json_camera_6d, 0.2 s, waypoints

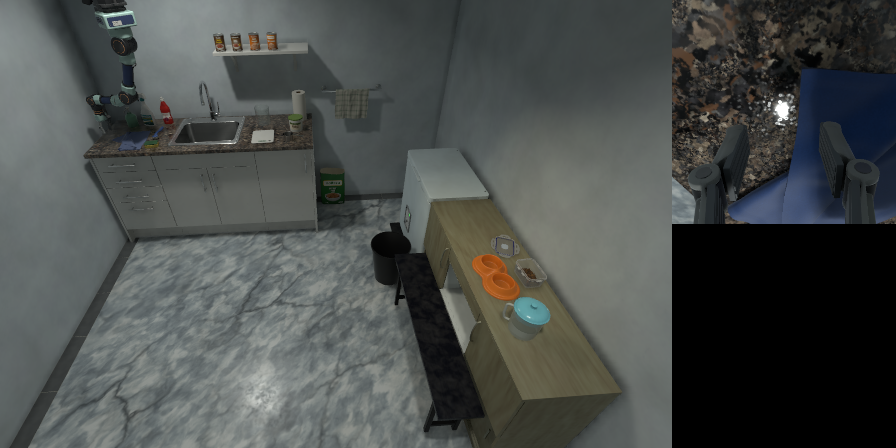R -1753 -718 2759, 1 77 63, 41 -58 70, 50. Base. Camera 1395, -1 -77 -64
{"arm": {"position": [-1.753, -0.718, 2.759], "rotation": [-0.914, -0.247, 0.322, 0.406, -0.583, 0.704], "gripper": 0.050}, "base": [0.000, 0.000, 0.000]}

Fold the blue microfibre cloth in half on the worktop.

{"arm": {"position": [-1.751, -0.710, 2.795], "rotation": [-0.879, -0.295, 0.374, 0.476, -0.567, 0.672], "gripper": 0.050}, "base": [0.000, 0.000, 0.000]}
